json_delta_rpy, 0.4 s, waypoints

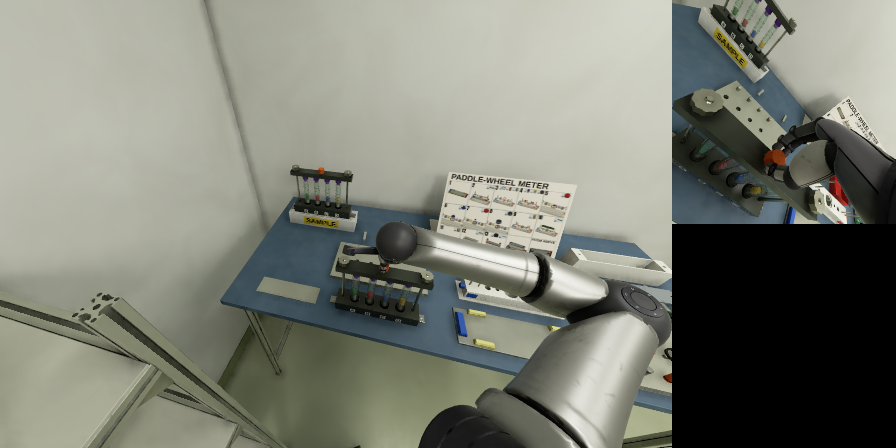R 417 -301 1065, -1 0 -100, 73 -68 0, 16, tips 13 24 104, 20 52 105, 5 53 105, -9 36 47. Base. Head -24 40. Camera 128 -37 1512, 70 -31 -64, -41 -91 0

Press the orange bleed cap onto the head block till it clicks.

{"arm": {"position": {"x": 0.4, "y": 0.1, "z": -12.0}, "grip": 0.01, "thumb": {"thumb_x": 2.7, "thumb_y": 24.9, "thumb_z": -9.9}, "index": {"index_x": -2.1, "index_y": -12.5, "index_z": -4.7}, "middle": {"middle_x": -0.8, "middle_y": -10.9, "middle_z": -4.6}, "ring": {"ring_x": 0.0, "ring_y": -0.8, "ring_z": 0.6}}}
